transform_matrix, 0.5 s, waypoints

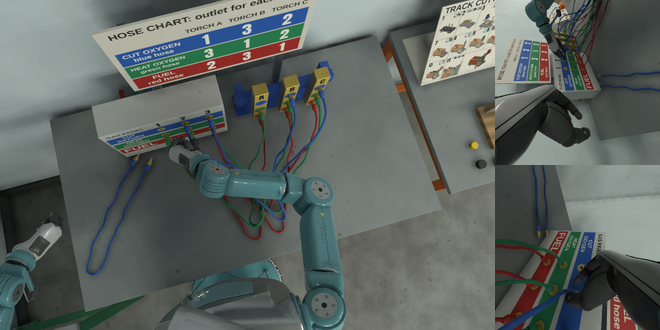R 584 -27 205, 67 -25 -69, 39 92 4, 10, tips 15 29 125, 15 65 125, 6 44 74. L 452 395 252, 58 28 -76, -43 90 0, 10, tips 15 -29 124, 16 -65 125, 6 -44 74. Base. Camera 269 -117 1274, 18 -6 -98, -27 -96 0
right matrix: -0.628 0.388 0.675 0.584 0.297 0.921 -0.253 -0.027 -0.719 0.041 -0.693 0.205; gripper: 0.010; thumb: 0.015 0.029 0.125; index: 0.015 0.065 0.125; middle: 0.006 0.044 0.074
left matrix: -0.686 -0.435 0.583 0.452 -0.332 0.901 0.281 0.395 -0.647 0.000 -0.762 0.252; gripper: 0.010; thumb: 0.015 -0.029 0.124; index: 0.016 -0.065 0.125; middle: 0.006 -0.044 0.074
base: 0.000 0.000 0.000

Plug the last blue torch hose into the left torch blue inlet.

right matrix: -0.643 0.416 0.644 0.523 0.318 0.909 -0.270 -0.135 -0.697 0.031 -0.716 0.239; index: 0.015 0.064 0.125
left matrix: -0.740 0.074 0.668 0.503 0.043 0.997 -0.063 0.285 -0.671 -0.018 -0.741 0.176; thumb: 0.015 -0.029 0.125; index: 0.015 -0.065 0.125
